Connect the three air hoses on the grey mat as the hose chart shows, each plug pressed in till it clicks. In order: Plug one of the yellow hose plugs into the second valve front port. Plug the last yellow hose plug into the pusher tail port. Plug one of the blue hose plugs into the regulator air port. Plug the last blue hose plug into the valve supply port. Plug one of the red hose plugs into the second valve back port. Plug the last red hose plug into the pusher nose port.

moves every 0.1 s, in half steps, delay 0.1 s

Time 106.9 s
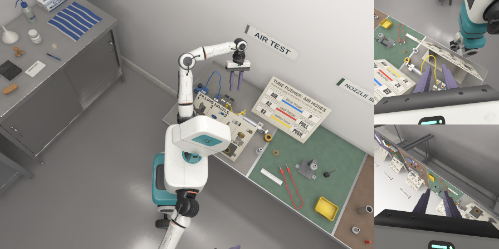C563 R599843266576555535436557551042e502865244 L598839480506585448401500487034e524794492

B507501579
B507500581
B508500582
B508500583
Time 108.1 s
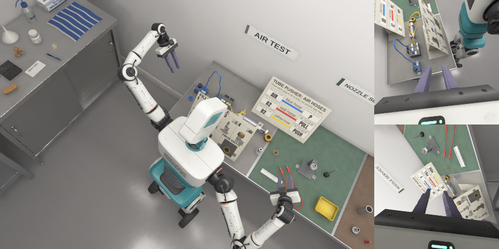C563 R659843354532555578418557493042e603865271 L511839509540585467437500423034e449794466

B507501573
B506501570
B506500566
B506500562
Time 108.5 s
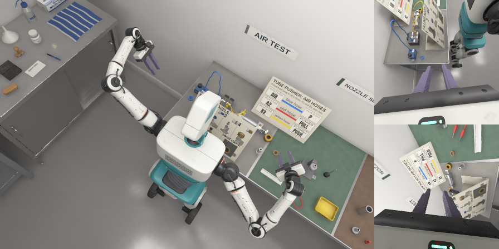C563 R662843387513555583422557475042e626865293 L483839505547585477456500410034e432794449

B505500558
B504500553
R499498498 B504500548
L502500499 B504500543
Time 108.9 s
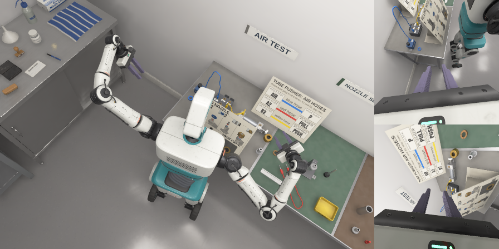C563 R659843415497555584428557460042e643865318 L460839495550585486474500403034e421794429

R502500499 B504500538
B503500533
L500500500 B503500527
B502500521
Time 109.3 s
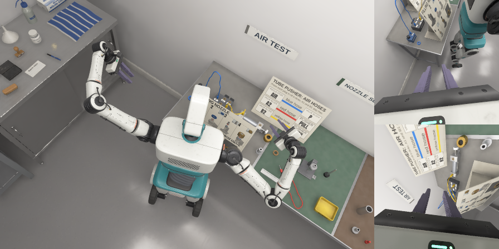C563 R655843430488555583433557452042e649865332 L448839488551585492485500401034e417794419

L501500502 B501500515
R501500497 B501500509
hold
hold
